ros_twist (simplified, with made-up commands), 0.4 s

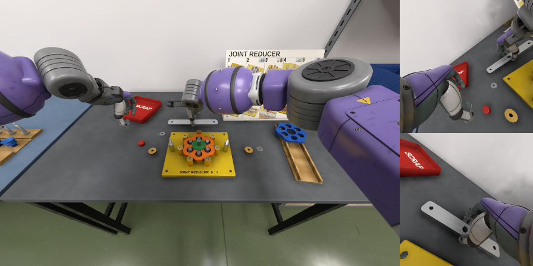R 659 31 15, 0 0 -100, 100 0 0, 28, tips 15 25 124, 23 68 125, 6 68 125, -10 43 55. L 545 239 118, 0 0 -100, -100 1 0, 20, tips 16 -22 107, 17 -72 108, 6 -44 74, -10 -41 66. Base. Head 0 45. Camera 183 0 414, 71 0 -71, 0 -100 0

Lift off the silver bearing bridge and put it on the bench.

right_twist: {linear: {x: 0.001, y: 0.000, z: -0.001}, angular: {x: 0.00, y: 0.00, z: 0.00}}
right_gripper: {position: 0.032}
right_thumb: {thumb_x: -0.008, thumb_y: -0.078, thumb_z: 0.024}
right_index: {index_x: 0.005, index_y: 0.048, index_z: 0.013}
right_middle: {middle_x: 0.001, middle_y: 0.043, middle_z: 0.013}
right_ring: {ring_x: 0.000, ring_y: 0.000, ring_z: 0.000}
left_twist: {linear: {x: 0.000, y: 0.000, z: 0.000}, angular: {x: 0.00, y: 0.00, z: 0.00}}
left_gripper: {position: 0.021}
left_thumb: {thumb_x: 0.000, thumb_y: 0.000, thumb_z: 0.000}
left_index: {index_x: 0.000, index_y: 0.000, index_z: 0.000}
left_middle: {middle_x: 0.000, middle_y: 0.000, middle_z: 0.000}
left_ring: {ring_x: 0.000, ring_y: 0.000, ring_z: 0.000}
cmd_vel: {linear: {x: 0.000, y: 0.000}, angular: {z: 0.000}}
head: {pan: 0.00, tilt: 0.00}
